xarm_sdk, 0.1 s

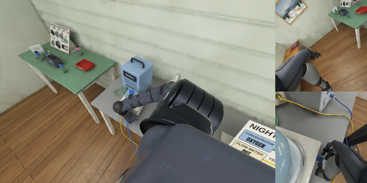R 347 -385 40, 36 -31 -88, -93 -3 -37, 13, tips 17 27 106, 17 66 108, 6 43 74, -10 41 64, -21 39 58. L 430 218 539, 0 0 -100, -100 0 0, 96, tips 15 12 123, 21 -106 124, 4 -106 125, -13 -107 122, -28 -104 102. Base. Head -58 50. Camera 91 -65 812, 34 -55 -77, -85 -53 0
right.set_servo_cartesian([346.8, -384.6, 40.0, -157.1, -17.4, -95.2])
right.set_gripper_position(111)
right.move_thumb(17.2, 27.5, 106.4)
right.move_index(17.4, 66.5, 107.5)
right.move_middle(6.4, 43.5, 73.9)
right.move_ring(-10.1, 40.8, 63.5)
right.move_little(-21.1, 39.1, 58.1)
left.set_servo_cartesian([430.3, 217.7, 538.6, 180.0, 0.0, -90.0])
left.set_gripper_position(850)
left.move_thumb(15.1, 12.0, 123.1)
left.move_index(21.1, -105.7, 124.2)
left.move_middle(4.0, -106.2, 125.3)
left.move_ring(-12.5, -106.9, 121.6)
left.move_little(-28.1, -104.4, 102.2)
base.move(0.0, 0.0, 0.0)
head.move(-57.9, 49.9)

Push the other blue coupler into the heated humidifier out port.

right.set_servo_cartesian([339.7, -375.0, 56.9, -157.1, -17.5, -95.2])
right.set_gripper_position(153)
right.move_thumb(16.2, 22.5, 106.4)
right.move_index(16.4, 70.5, 107.5)
right.move_middle(6.4, 43.1, 74.4)
right.move_ring(-10.1, 40.8, 64.9)
right.move_little(-21.5, 39.2, 59.5)
left.set_servo_cartesian([430.1, 217.8, 538.6, 180.0, 0.0, -90.0])
base.move(-0.1, 0.0, 0.0)
head.move(-57.8, 49.9)
